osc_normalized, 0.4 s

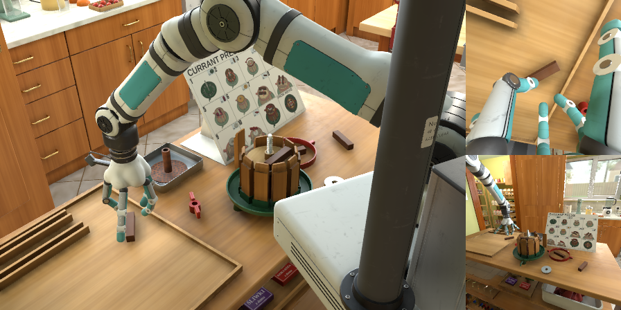R 577 372 77, 0 -1 -100, -17 -99 1, 39, tips 0 -28 146, 113 -36 129, 17 22 146, -16 22 147, -113 -37 129. Base. Camera -372 504 847, 77 -32 -56, -40 -92 -3

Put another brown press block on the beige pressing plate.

[0.023, 0.065, -0.038, 0.001, 0.004, -0.095, 0.51, 0.000, 0.000, 0.000, 0.000, 0.000, 0.000, 0.000, 0.000, 0.000, 0.000, 0.000, 0.000, 0.000, 0.000, 0.000, 0.000, 0.000, 0.000]
